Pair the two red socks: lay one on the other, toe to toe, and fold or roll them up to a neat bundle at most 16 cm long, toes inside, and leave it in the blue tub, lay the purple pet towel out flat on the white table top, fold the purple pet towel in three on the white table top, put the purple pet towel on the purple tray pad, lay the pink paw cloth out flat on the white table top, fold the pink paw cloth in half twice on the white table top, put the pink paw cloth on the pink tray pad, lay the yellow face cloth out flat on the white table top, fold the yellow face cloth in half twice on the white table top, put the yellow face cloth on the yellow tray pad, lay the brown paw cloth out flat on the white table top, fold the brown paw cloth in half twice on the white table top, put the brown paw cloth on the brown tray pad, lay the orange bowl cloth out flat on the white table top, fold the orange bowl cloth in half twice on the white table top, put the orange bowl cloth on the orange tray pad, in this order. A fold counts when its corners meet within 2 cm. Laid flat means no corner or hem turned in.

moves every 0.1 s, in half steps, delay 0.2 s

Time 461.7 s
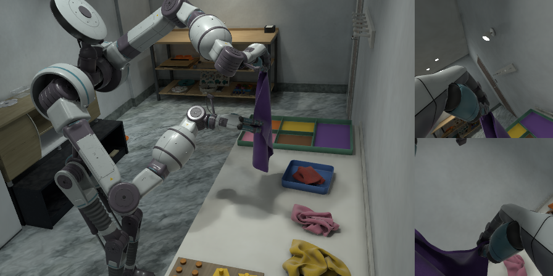C527 R540664597591534523532476408000t520549653i531563655m505560654e408704539 L550613623537575555459566437000t524443651i530433653m506436655e466557671

hold
hold
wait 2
R499494494496500501500 L499500504500506502500
R496486489492498503500e502482477 L497500509500512502500
R493476483489496506500 L499498516498518502500
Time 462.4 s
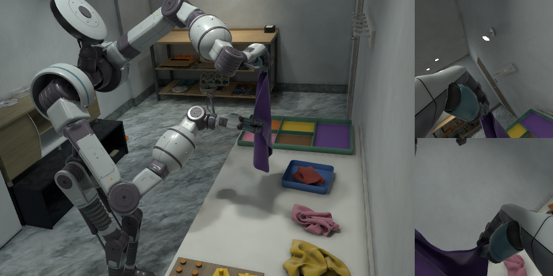C527 R540664596591534522532475408000t520549653i531563655m505560654e408704538 L550613623537575555458566438000t524443651i530433653m506436655e466557672

R490472477485496507500 L497500519497522505500
R490470477483494509500 L496502521497526505500
R490466475483494509500e505460457 L496504523499530504500e492470568
R490466477483494509500 L498502525499530504500
R490466479481494509500 L498504523497530507500
